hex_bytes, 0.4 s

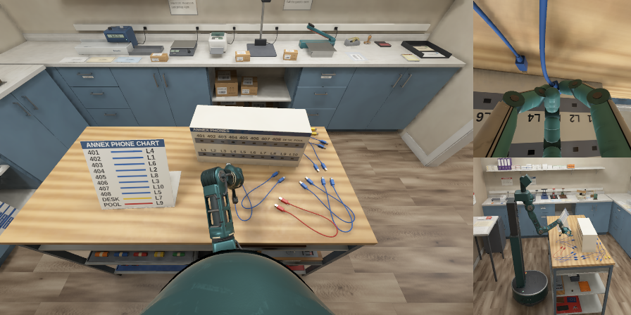R -34 671 480, -12 68 72, -93 -33 16, 8, tips 0 -7 153, 16 9 154, 10 -6 134. Base. Head 0 50. Camera 731, 0 77 64, 100 0 0

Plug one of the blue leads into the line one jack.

8068E27C16608B9ABBF56800800800800800800800800800800800800800800
